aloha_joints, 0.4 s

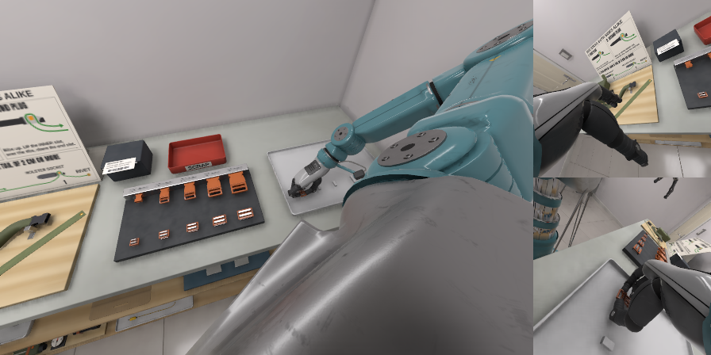R joints 44 103 -89 118 146 -24 -102, 251 -390 3, 2 5 -100, 49 87 5, 6, tips 18 32 106, 18 62 107, 7 43 68. L joints 52 36 -24 129 41 -115 44, 462 226 227, 0 0 -100, -100 0 0, 96, tips 15 12 123, 21 -106 124, 4 -106 125. Torso joints 328. Base. Head -49 52. Camera 111 -57 527, 41 -47 -78, -75 -66 0
[0.912, 0.633, -0.422, 2.253, 0.721, -2.012, 0.770, 1.00, 0.015, 0.012, 0.123, 0.021, -0.106, 0.124, 0.004, -0.106, 0.125, 0.761, 1.796, -1.548, 2.057, 2.545, -0.419, -1.784, 0.06, 0.018, 0.032, 0.106, 0.018, 0.062, 0.107, 0.007, 0.043, 0.068, 0.328, 0.000, 0.000, 0.000, -0.850, 0.899]

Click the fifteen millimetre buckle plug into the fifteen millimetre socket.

[0.912, 0.633, -0.422, 2.253, 0.721, -2.012, 0.770, 1.00, 0.015, 0.012, 0.123, 0.021, -0.106, 0.124, 0.004, -0.106, 0.125, 0.757, 1.821, -1.525, 2.077, 2.531, -0.431, -1.757, 0.00, 0.018, 0.035, 0.104, 0.019, 0.057, 0.105, 0.007, 0.043, 0.064, 0.328, 0.000, 0.000, 0.000, -0.850, 0.899]
